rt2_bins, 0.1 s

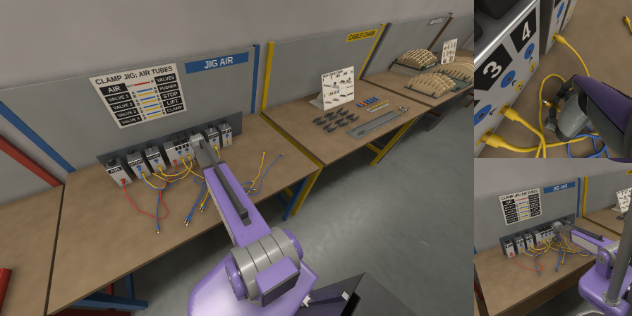R 709 -168 30, 31 46 -83, -17 -83 -53, 0, tips 18 36 104, 19 58 104, 7 32 71, -8 28 65, -17 31 56. Base. Camera 17 118 838, 51 -45 -73, -66 -75 0

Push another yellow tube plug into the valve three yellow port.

0 128 128 128 128 128 128 254 129 128 127 128 129 129 128 128 127 128 128 128 128 128 128 128 128 128
